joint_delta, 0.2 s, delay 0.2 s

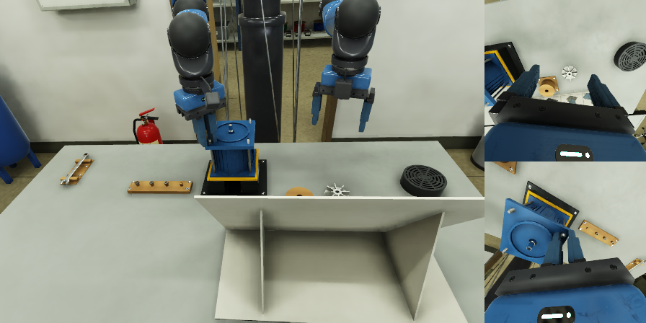R joints -11 12 89 0 -102 153, 505 -132 162, 0 0 -100, 61 -79 0, 15. L joints -7 5 101 0 -105 -13, 460 171 169, 0 0 -100, 34 94 0, 94. Torso joints 840. Camera 1041 -4 525, -78 -7 -63, -5 100 -6

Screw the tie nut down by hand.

R499502511500488481500
